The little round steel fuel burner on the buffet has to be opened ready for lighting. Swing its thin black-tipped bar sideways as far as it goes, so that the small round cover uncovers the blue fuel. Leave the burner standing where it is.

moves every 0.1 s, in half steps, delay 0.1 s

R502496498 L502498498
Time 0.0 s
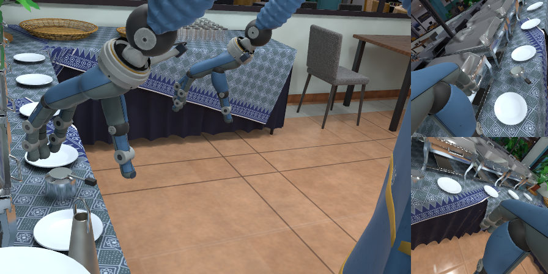C525 R511627588500600500406500535153t526483696i537667699m507668700r478668694e607475555 L454603444500600501594500465154t526517696i537333698m507332700r478331694e555460397

Ri499500500m500497500
Ri496500500m500469498r500484502
Ri493500499m501431477r500434490
Ri492500499m503415440r502407454 L502496496
Ri494501499m503440434r504423417
Rm502476454r504466428
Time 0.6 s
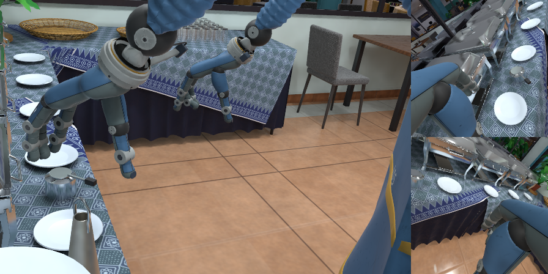C525 R511627588501600500406501535116t526483696i529667698m509582656r479581663e607475555 L454604445500600500594500465154t526517696i537333698m507332700r478331694e555460398

Ri499500500m501494482
Rm501498490r500500490
Rt500501500i500499500m501500493
R500496494t500509502i499491503r500500499
R498496490t500514502i499486502
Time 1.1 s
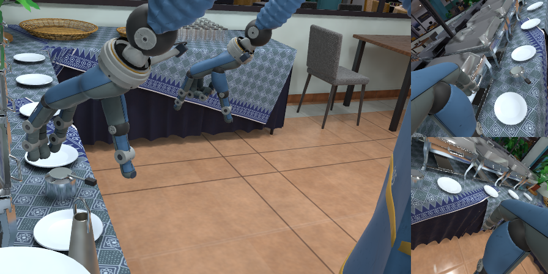C525 R511627588500600500406501535109t527483696i527666698m511570620r482564607e607476555 L454603444500600500594500465154t526517696i537333698m507332700r478331694e555460398

R491496480502496500500t500514501i500482501
R481496473502494500500i500488500
R470496461502492500500i500489500
R462496450502490500500t500500498i500487500
R455498438502488502500t500503498i500488500
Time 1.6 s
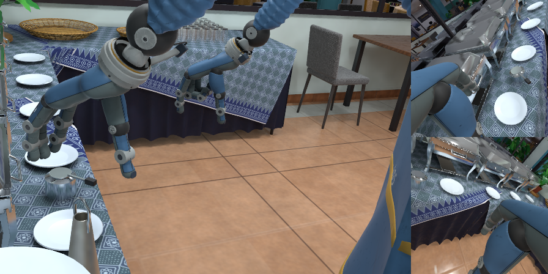C525 R508627584501600500405500532080t527500699i526643700m511570620r482564607e604475552 L454603444500600500594500465154t526517696i537333698m507332700r478331694e555460398

R451498430504486502500t500510500i500489500
R445500422504486502500t500512500i500488500
R440498414504484502500t500512500i500488500
R436498409504482502500t500511500i500488500
R434500405504480502500t500511500i501488500
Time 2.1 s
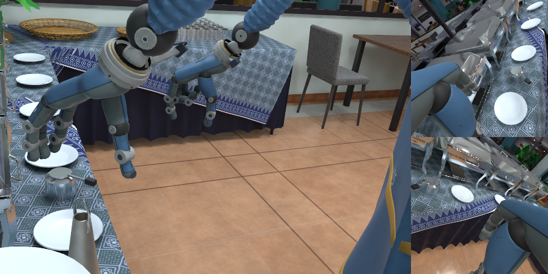C525 R498628570500600503403499523057t527513698i526623700m511570620r482564607e595476544 L454603444500600500594500465154t526517696i537333698m507332700r478331694e555460398

R432502405504478502500t500511500i501489500
R428504405504476502500t500511500i500495500
R424504403504476502500t500511500i500497500
R424506401504474502500t500511500
R424504399504474504500t500501500i500498500
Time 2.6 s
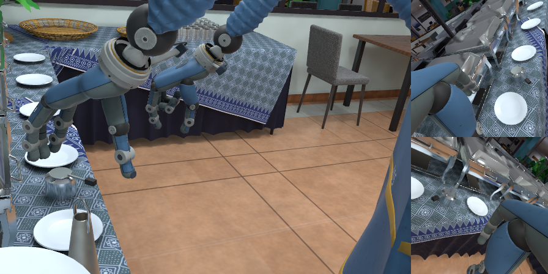C525 R483629553500600506400499508034t527530698i527611700m511570620r482564607e584479536 L454603444500600500594500465154t526517696i537333698m507332700r478331694e555460398

R428506401504474504500t500507499i501491499m500500498r500500498
R430508405504474504500t500506500i500499500m499500500r500501500
R430510407504474504500t500508499i500496499m499500499r500500499
R432512411504472504500t501513498i501492498m500500495r500500496
R436512415504472504500t500501500i500503500m500500501r500500501
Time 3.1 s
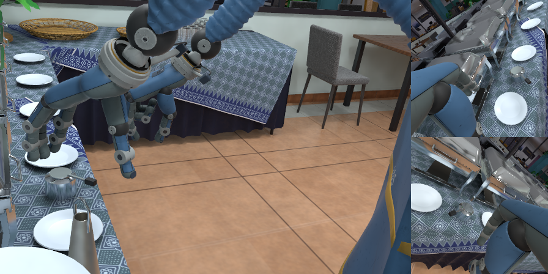C525 R469632534498600509400499491022t527540697i528606699m510570618r482565606e575485531 L454603444500600500594500465154t526517696i537333698m507332700r478331694e556460398

R441512420504472504500i499506501r500500502
R445512426504472504500
R449514432504474504500
R453514436504474506500
R460518444504474504500
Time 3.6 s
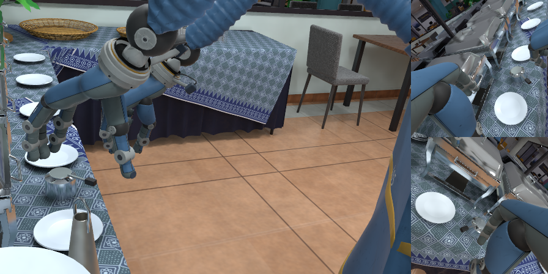C525 R457635520496599512404500472023t527541698i528609700m511570620r482565606e568493529 L454603444500600500594500465154t526517696i537333698m507332700r478331694e556460398

R462518450504474506500
R466520455504476504500
R470520459502478504500
R474520463502478504500
R477518467502480504500
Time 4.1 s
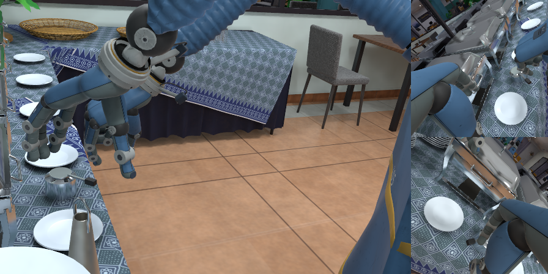C525 R449639510493599515410500456023t527541698i528609700m511570620r482565606e563503531 L454603444500600500594500465154t526517696i537333698m507332700r478331694e556460398

R479516471502482504500
R483516475502482502500
R487514479502484502500
R491512480502486502500
R493510484502488504500
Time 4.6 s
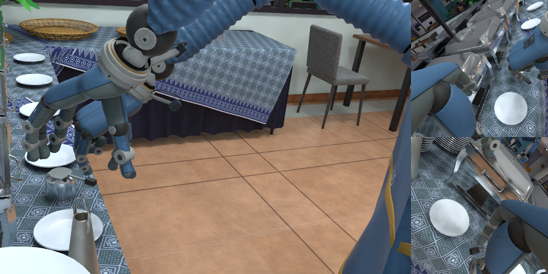C525 R445643505491598516416501445023t527541698i528609700m511570620r482565606e561511534 L454603444500600500594500465154t526517696i537333698m507332700r478331694e556460398

R495506488502490502500
R496504490500492502500
R498502494
R500500496
hold
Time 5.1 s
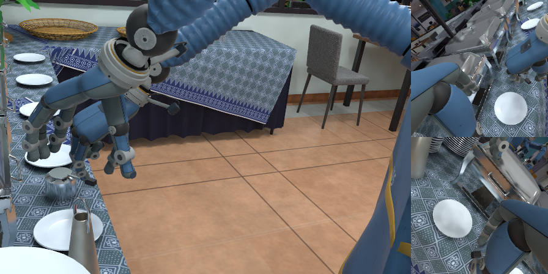C525 R443645504489598516420501441023t527541698i528609700m511570620r482565606e561514536 L454603444500600500594500465154t526517696i537333698m507332700r478331694e556460398

hold
hold
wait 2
R504494496
hold
hold
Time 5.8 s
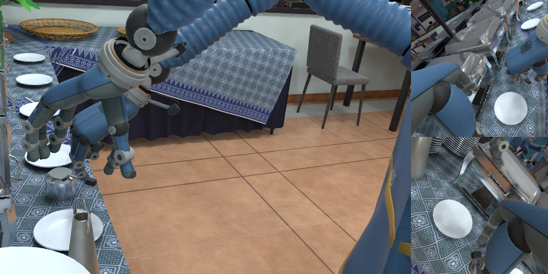C525 R444645503489598516420500441023t527541698i528609700m511570620r482565606e561514536 L454603444500600500594500465154t526517696i537333698m507332700r478331694e556460398

R502494496
hold
hold
R502502498
R502508500
R502518500
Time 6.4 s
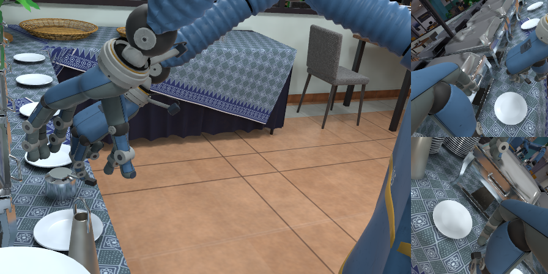C525 R443645503489598516420500441023t527541698i528609700m511570620r482565606e561514536 L454603444500600500594500465154t526517696i537333698m507332700r478331694e556460398

R502526502
R502532504
R502534504
R500528504
R502520502
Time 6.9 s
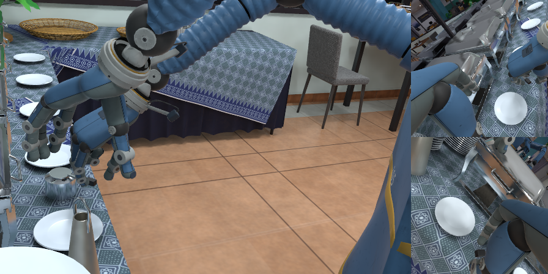C525 R443651504489598516420500440023t527541698i528609700m511570620r482565606e559519537 L454603444500600500594500465154t526517696i537333698m507332700r478331694e556460398

R502512500
hold
R502498498
hold
hold
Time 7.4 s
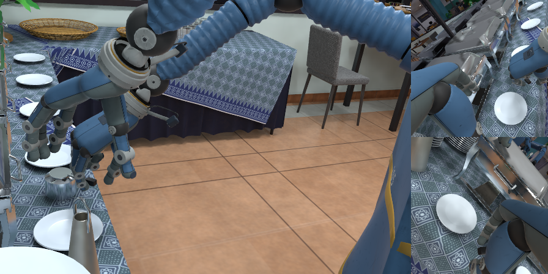C525 R443653504489598516420500441023t527541698i528609700m511570620r482565606e559521537 L454603444500600500594500465154t526517696i537333698m507332700r478331694e556460398

R504496500
R504496504
R506496508
R504496510
R506496510
R504496508
R506496510
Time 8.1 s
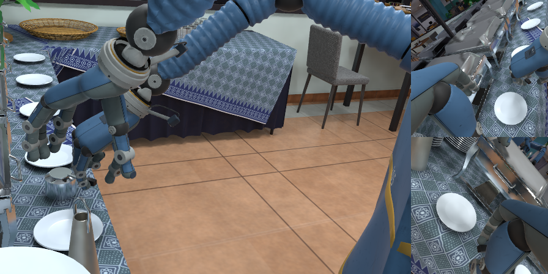C525 R444653506489598516420500441023t527541698i528609700m511570620r482565606e560521538 L454603444500600500594500465154t526517696i537333698m507332700r478331694e556460398

R506496510
R506496510
R506496510
hold
hold
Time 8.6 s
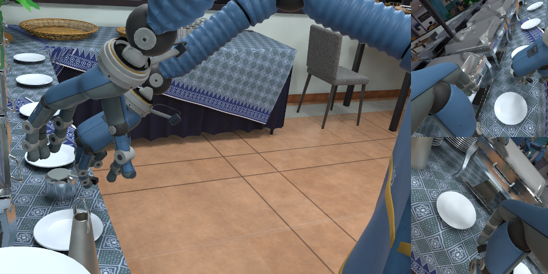C525 R445653508489598516420500440023t527541698i528609700m511570620r482565606e561521540 L454603444500600500594500465154t526517696i537333698m507332700r478331694e556460398

hold
hold
R504496502
R506496508
R509496514
R509496516
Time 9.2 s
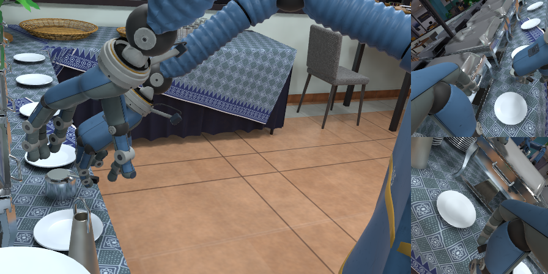C525 R445653509489598516420500441023t527541698i528609700m511570620r482565606e561521541 L454603444500600500594500465154t526517696i537333698m507332700r478331694e556460398

R509496516
R511496516
R511496518
R509496518
R507496516
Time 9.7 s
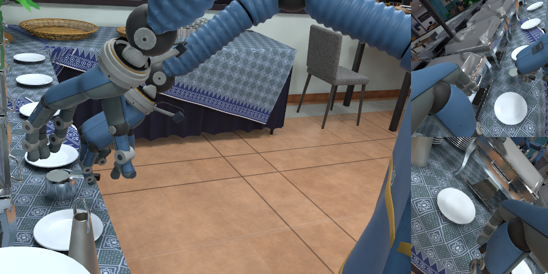C525 R447653513488598516420500441023t527541698i528609700m511570620r482565606e563521544 L454603444500600500594500465154t526517696i537333698m507332700r478331694e556460398

R505496516
R503496516
R501496516
R501496516
R501496514
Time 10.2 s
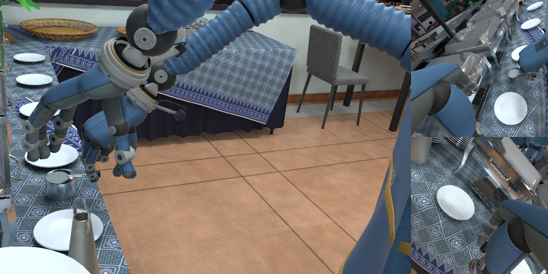C525 R447653517489598516420500440023t527541698i528609700m511570620r482565606e565522547 L454603444500600500594500465154t526517696i537333698m507332700r478331694e556460398

R501496516
R499496516
R499498516
R499498516
R497496514
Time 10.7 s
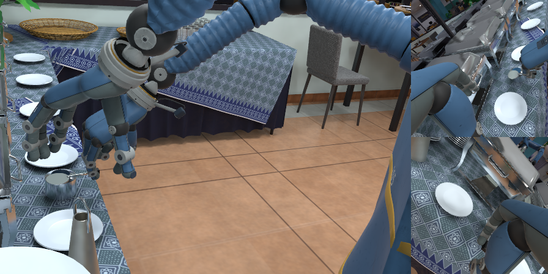C525 R447653520489598516420500440023t527541698i528609700m511570620r482565606e566524549 L454603444500600500594500465154t526517696i537333698m507332700r478331694e556460398

R497494514
R495494514
R495494514
R495496514
R495496512
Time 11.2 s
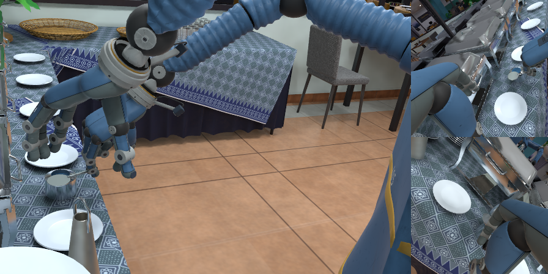C525 R445653524489598516420500440023t527541698i528609700m511570620r482565606e566526550 L454603444500600500594500465154t526517696i537333698m507332700r478331694e556460398

R496496508
hold
Ri500501500
hold
hold
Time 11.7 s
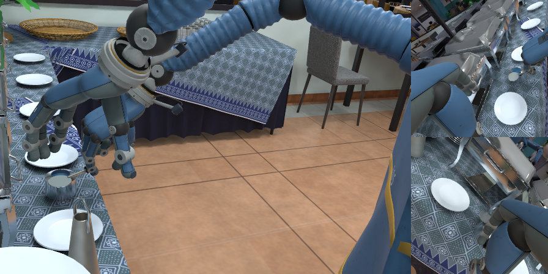C525 R445653525489598516420500440024t526540698i528610700m511570620r482565606e566527551 L454603444500600500594500465154t526517696i537333698m507332700r478331694e556460398

R498496500
R496498502
R492498506i499500500
R492498506
R492498508
R492498506
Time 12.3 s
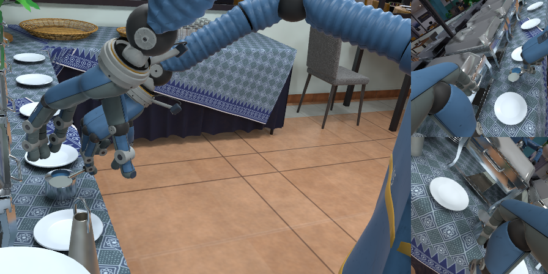C525 R443653527489598516420500440024t526540698i528610700m511570620r482565606e566529551 L454603444500600500594500465154t526517696i537333698m507332700r478331694e556460398

R492498506
R490494506
R490494506
R490494506
Ri500501500
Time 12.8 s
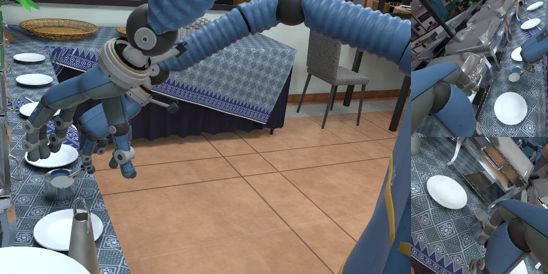C525 R441654528489598515420500440023t526540698i528609700m511570620r482565606e565532551 L454603444500600500594500465154t526517696i537333698m507332700r478331694e556460398

R498498502
hold
hold
hold
hold
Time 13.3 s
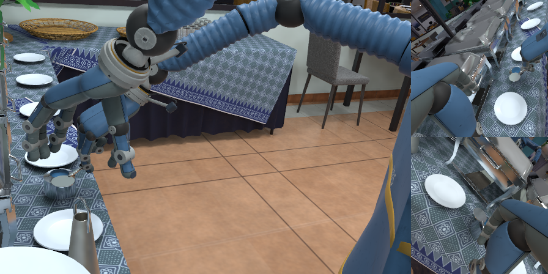C525 R441654529489598516420500440023t526540698i528609700m511570620r482565606e565532551 L454603444500600500594500465154t526517696i537333698m507332700r478331694e556460398

R500494498
R498494498
Ri499501500
R498496498
hold
Ri499502501
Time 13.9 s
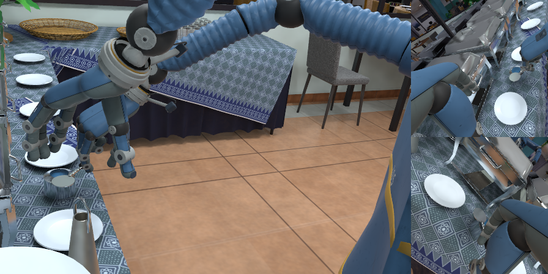C525 R440654529489598516420500440023t526540698i528609700m511570620r482565606e565533551 L454603444500600500594500465154t526517696i537333698m507332700r478331694e556460398

R500494498
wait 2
Rm499500500
hold
Ri500500499
hold
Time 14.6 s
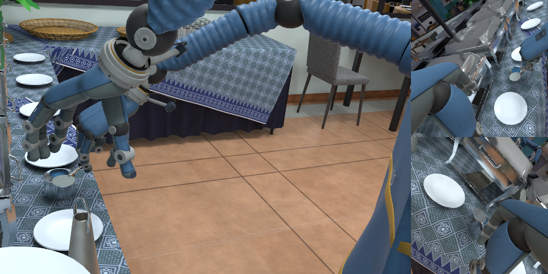C525 R440654529489598516420500440024t526540698i528610699m510570620r482565606e565533551 L454603444500600500594500465154t526517696i537333698m507332700r478331694e556460398

Ri501499499
Ri501500500
Rm499500500
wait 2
R508494496t500490500i499509500m499500500
R514492495t500482500i499518500
R522488495t500476500i500524500m499500500
R528486495t500474500i500525500
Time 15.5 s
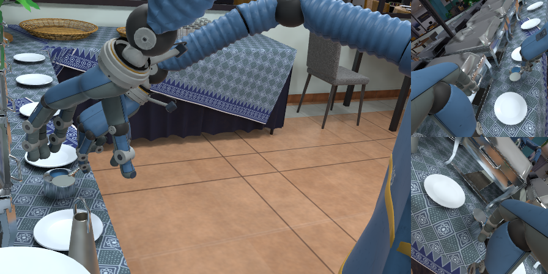C525 R441653529488598516420500441050t526523698i529628700m508570620r482565606e566531551 L454603444500600500594500465154t526517696i537333698m507332700r478331694e556460398

R534482497t501477500i500520500
R534476497t500475500i499520500m501500500
R538468498t501482500i499524497
R538464500t500488499m501500500
R540456502t500491498m501500500
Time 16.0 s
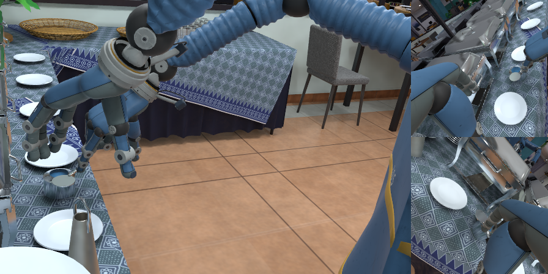C525 R447649529488598516420499441103t527489698i528665698m509570620r482565606e570524554 L454603444500600500594500465154t526517696i537333698m507332700r478331694e556460398

R542450506
R544446508i499500500m501500500
R545440512
R547438514
R549438518
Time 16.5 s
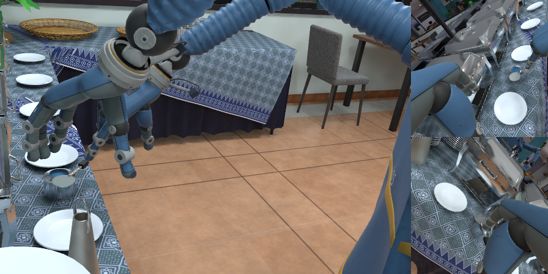C525 R456639532487598516420499441110t527483696i527667697m510570620r482565606e578513558 L454603444500600500594500465154t526517696i537333698m507332700r478331694e555460398

R549440520
R551442522
R549446524
R549448526
R547454528
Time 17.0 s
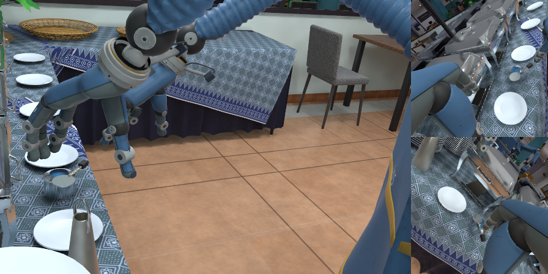C525 R465629536487598516420499441110t527483696i527667697m510570620r482565606e588504562 L454603444500600500594500465154t526517696i537333698m507332700r478331694e555460398

R547460530
R547468528
R545474528
R541478522
R535482521
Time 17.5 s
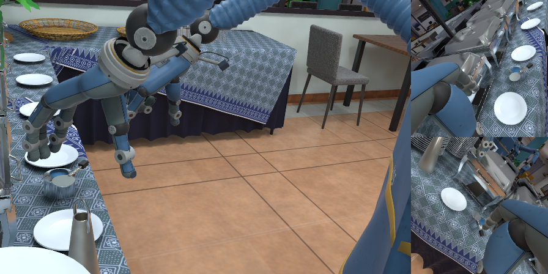C525 R474623542488598516420499441110t527483696i527667697m510570620r482565606e597499567 L454603445500600500594500465154t526517696i537333698m507332700r478331694e555460398

R523486513
hold
R506494500
hold
hold
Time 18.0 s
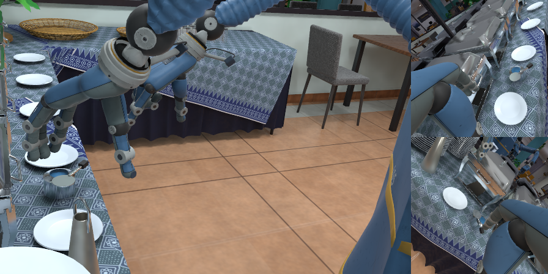C525 R476622544488598515420500440110t527483696i527667697m510570620r482565606e600499569 L454603444500600500594500465154t526517696i537333698m507332700r478331694e555460398

hold
hold
hold
hold
hold
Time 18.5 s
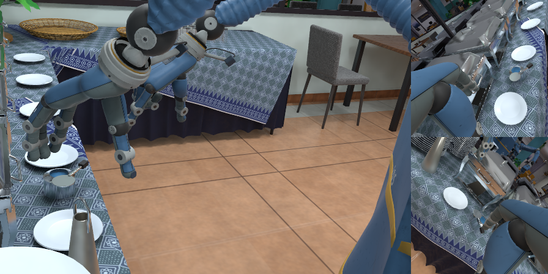C525 R477622544489598516420500441110t527483696i527667697m510570620r482565606e600498568 L454603445500600500594500465154t526517696i537333698m507332700r478331694e555460398

hold
hold
hold
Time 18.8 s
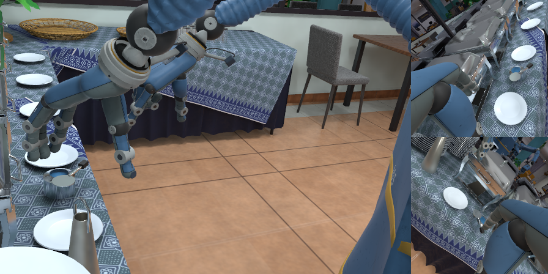C525 R477622544489598516420500441110t527483696i527667697m510570620r482565606e600498568 L454603444500600500594500465154t526517696i537333698m507332700r478331694e555460398

hold
hold
hold
hold
hold
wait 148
done
